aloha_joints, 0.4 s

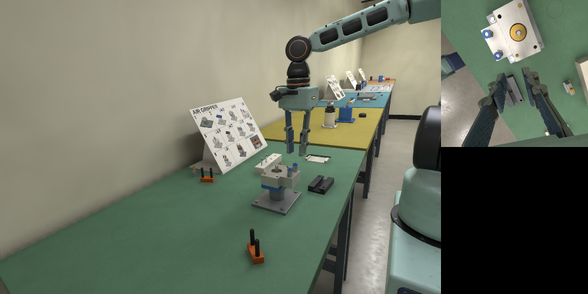R joints 101 47 95 120 -49 73 -64, 354 -201 163, 1 0 -100, 98 -19 1, 30. Torso joints 356. Base. Camera 115 488 400, 58 -76 -30, -80 -59 -8
[1.762, 0.818, 1.662, 2.087, -0.859, 1.278, -1.121, 0.22, 0.356, 0.000, 0.000, 0.000]

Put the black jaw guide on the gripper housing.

[1.877, 0.935, 1.523, 2.120, -1.030, 1.224, -1.340, 0.56, 0.356, 0.000, 0.000, 0.000]
